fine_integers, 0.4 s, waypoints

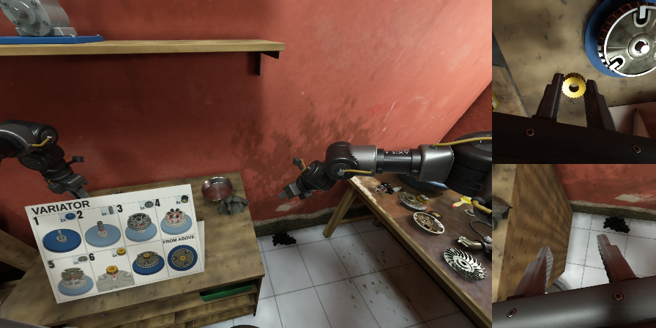R 608 -94 103, 39 31 -87, 63 -78 0, 55. L 461 708 107, 0 0 -100, -6 -100 0, 26. Base. Camera 136 12 622, 77 11 -63, 14 -99 0
60756,-9420,10292,-27134,-9603,-7267,5505,46118,70778,10743,-31355,881,21,2647,0,0,0

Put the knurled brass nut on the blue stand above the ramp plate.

60706,-9395,10278,-27145,-9628,-7236,5505,49141,66959,11522,-29699,-10281,-3,0,-2,0,-8
